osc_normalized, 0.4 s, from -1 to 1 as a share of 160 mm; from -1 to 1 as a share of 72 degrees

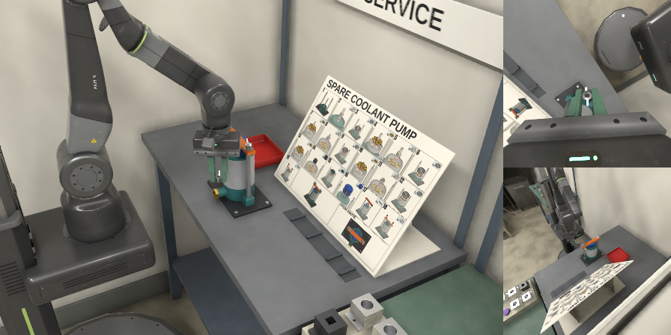R 361 -95 157, 0 -1 -100, -86 51 0, 17. Base. Camera -43 -1059 873, 38 74 -55, 89 -46 0

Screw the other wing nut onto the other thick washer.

[0.191, 0.472, 0.276, 0.001, 0.001, 0.461, 1.00, 0.000, 0.000, 0.000]
